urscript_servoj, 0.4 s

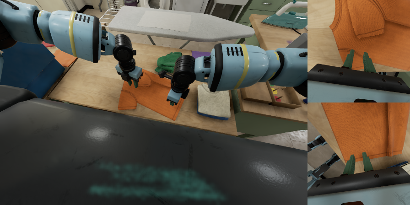R joints 115 18 -107 107 86 -73 14, 419 -36 866, 0 0 -100, 96 -27 0, 23. L joints 127 37 -122 107 94 -64 52, 474 189 872, 0 0 -100, -24 -97 0, 28. Torso joints 431. Base. Head 11 63. Camera 163 13 1320, 45 9 -89, 20 -98 0
servoj([2.0123, 0.3207, -1.8743, 1.8623, 1.5014, -1.2764, 0.2529]) # right
rq_move(201) # right
servoj([2.2198, 0.6391, -2.1362, 1.8631, 1.6355, -1.1101, 0.9133]) # left
rq_move(190) # left
set_torso([0.431])
set_base([0.000, 0.000, 0.0000])
set_head([0.2006, 1.0982])

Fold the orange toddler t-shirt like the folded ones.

servoj([2.0071, 0.3375, -1.8853, 1.9111, 1.4817, -1.2703, 0.2875]) # right
servoj([2.2395, 0.6812, -2.1716, 1.9612, 1.5937, -1.0894, 0.6857]) # left
set_torso([0.432])
set_head([0.2033, 1.0982])
